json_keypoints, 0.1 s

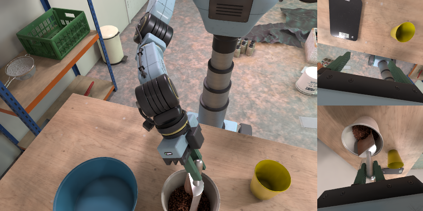R 654 28 196, 22 50 -84, -97 10 -20, 21. L 460 359 246, 0 0 -100, 0 -100 0, 110. Camera 880 47 684, -60 -27 -75, -34 94 -7
{"right": {"points": [626.9, -32.0, 296.6, 673.9, 26.0, 200.4, 633.6, 29.9, 192.0]}, "left": {"points": [459.7, 358.7, 366.4, 459.8, 293.7, 246.4, 459.8, 423.7, 246.3]}}

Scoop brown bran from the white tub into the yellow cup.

{"right": {"points": [622.1, -15.1, 304.4, 660.4, 34.7, 201.6, 641.0, 35.0, 196.5]}, "left": {"points": [459.7, 358.9, 366.4, 459.8, 293.8, 246.4, 459.8, 423.8, 246.3]}}
